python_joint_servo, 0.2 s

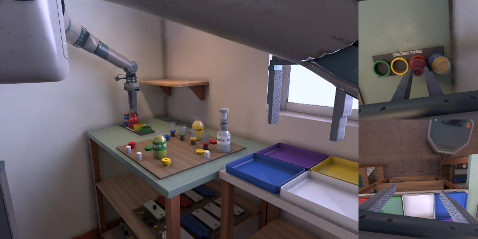R joints 54 51 -47 114 -105 111 -128, 541 -323 252, 0 0 -100, 0 100 0, 128. L joints 90 79 -122 67 104 -61 -3, 465 765 118, 0 0 -100, -22 98 0, 34. Torso joints 838. Base. Camera 133 -619 374, 41 88 -23, 90 -43 -3
right.servo_j([0.941, 0.886, -0.814, 1.993, -1.840, 1.933, -2.233])
right.gripper.move(0.128)
left.servo_j([1.575, 1.370, -2.133, 1.166, 1.809, -1.060, -0.048])
left.gripper.move(0.034)
torso.move(0.838)
base.move(0.000, 0.000, 0.000)

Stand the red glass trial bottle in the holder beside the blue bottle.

right.servo_j([0.941, 0.885, -0.815, 1.993, -1.841, 1.934, -2.232])
left.servo_j([1.565, 1.367, -2.133, 1.160, 1.819, -1.053, -0.055])
left.gripper.move(0.050)
